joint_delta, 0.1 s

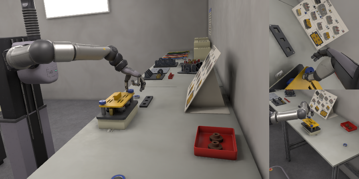R joints 99 34 77 97 -115 -60 60, 568 -22 114, 0 0 -100, 98 21 0, 50, tips 12 4 104, 20 67 106, 6 66 105, -8 33 55. Torso joints 775. Base. Camera 856 -994 380, -28 93 -25, 96 27 -8

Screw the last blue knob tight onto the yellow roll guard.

R496478501458509512482487t501513500i500500500m500500500r500500500 B500500500
